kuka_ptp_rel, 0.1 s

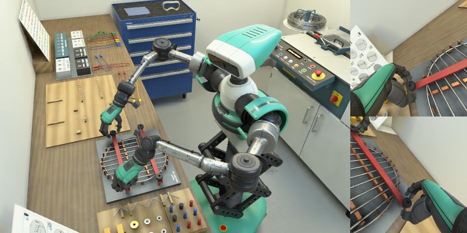R joints 117 48 -111 99 79 -49 38, 598 -147 62, 0 0 -100, 94 34 0, 40, tips 15 19 124, 24 74 125, 6 74 125, -10 40 64, -22 39 59. L joints 107 47 -98 99 62 -68 65, 606 173 64, 0 -1 -100, -99 -10 0, 39, tips 15 -20 124, 23 -74 125, 6 -74 125, -10 -40 66, -21 -39 59. Torso joints 215. Base. Camera 689 890 965, -28 -73 -63, -94 35 1

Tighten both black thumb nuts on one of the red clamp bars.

R: PTP_REL {A1 -2.68, A2 0.01, A3 3.07, A4 -3.48, A5 8.81, A6 -0.74, A7 -16.25}
R: GRIP(40.0)
L: PTP_REL {A1 -0.29, A2 -2.80, A3 0.31, A4 -1.69, A5 -0.78, A6 -5.92, A7 8.51}
L: GRIP(38.9)
